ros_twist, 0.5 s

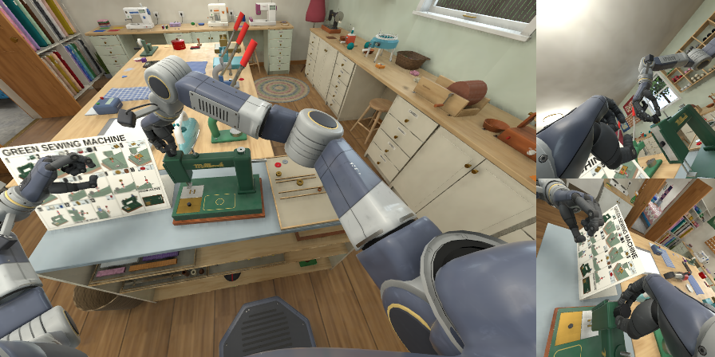R 571 198 272, 0 0 -100, 62 79 0, 19, tips 15 27 124, 24 59 125, 6 63 125, -10 42 56, -22 42 51. L 515 365 272, 46 -79 -41, -23 34 -91, 12, tips 17 -28 106, 17 -66 108, 6 -43 74, -10 -40 66, -21 -39 59. Base. Head -11 50. Camera 110 -12 623, 63 -13 -76, -20 -98 0

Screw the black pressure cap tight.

right_twist: {linear: {x: 0.002, y: 0.001, z: 0.000}, angular: {x: 0.00, y: 0.00, z: -0.70}}
right_gripper: {position: 0.003}
right_thumb: {thumb_x: 0.001, thumb_y: 0.000, thumb_z: 0.000}
right_index: {index_x: 0.000, index_y: 0.000, index_z: 0.000}
right_middle: {middle_x: 0.000, middle_y: 0.000, middle_z: 0.000}
right_ring: {ring_x: 0.000, ring_y: 0.002, ring_z: -0.001}
right_little: {little_x: 0.000, little_y: 0.000, little_z: 0.000}
left_twist: {linear: {x: 0.000, y: 0.000, z: 0.000}, angular: {x: 0.00, y: 0.00, z: 0.00}}
left_gripper: {position: 0.012}
left_thumb: {thumb_x: 0.000, thumb_y: 0.000, thumb_z: 0.000}
left_index: {index_x: 0.000, index_y: 0.000, index_z: 0.000}
left_middle: {middle_x: 0.000, middle_y: 0.000, middle_z: 0.000}
left_ring: {ring_x: 0.000, ring_y: 0.000, ring_z: 0.000}
left_little: {little_x: 0.000, little_y: 0.000, little_z: 0.000}
cmd_vel: {linear: {x: 0.000, y: 0.000}, angular: {z: 0.000}}
head: {pan: 0.00, tilt: 0.00}
